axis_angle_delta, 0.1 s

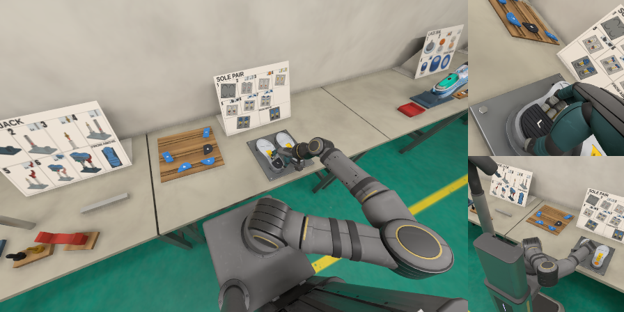R 290 -213 39, -3 8 -100, 95 31 0, 43, tips 13 10 104, 18 66 105, 3 66 105. Base. Head -23 54. Camera 6 130 643, 54 -23 -81, -39 -92 0

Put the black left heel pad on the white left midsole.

position: 0.0 0.0 0.0; gripper: 2.8; thumb: 0.1 0.9 -0.1; index: 0.0 -0.5 -0.1; middle: 0.0 -0.3 0.0
base: 0.0 0.0 0.0
